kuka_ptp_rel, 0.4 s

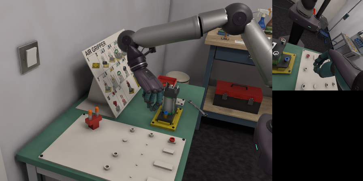R joints 2 46 19 63 8 102 -142, 529 112 128, 1 0 -100, -92 39 -1, 1, tips 15 40 124, 24 55 126, 6 56 125, -10 42 57, -22 42 52. Torso joints 633. Base. Camera 344 881 588, 27 -85 -46, -94 -33 6

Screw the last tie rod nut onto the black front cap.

PTP_REL {A1 8.56, A2 -7.11, A3 -3.10, A4 4.64, A5 0.70, A6 3.97, A7 -5.28}
GRIP(0.0)
